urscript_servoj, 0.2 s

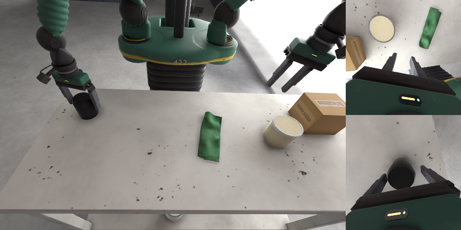R joints 23 28 -14 126 15 27 -33, 341 -396 54, 0 0 -100, -27 -96 0, 110. L joints 81 32 70 109 -22 67 -19, 397 326 203, -6 -20 -98, -27 -94 21, 45. Torso joints 738. Base. Camera 834 -67 531, -67 5 -74, 3 100 4
servoj([0.3928, 0.4916, -0.2515, 2.2026, 0.2535, 0.4744, -0.5677]) # right
rq_move(0) # right
servoj([1.4196, 0.5659, 1.2156, 1.9014, -0.3795, 1.1625, -0.3383]) # left
rq_move(152) # left
set_torso([0.738])
set_base([0.000, 0.000, 0.0000])

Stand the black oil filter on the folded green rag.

servoj([0.4029, 0.4901, -0.2435, 2.2108, 0.2612, 0.4608, -0.5787]) # right
rq_move(93) # right
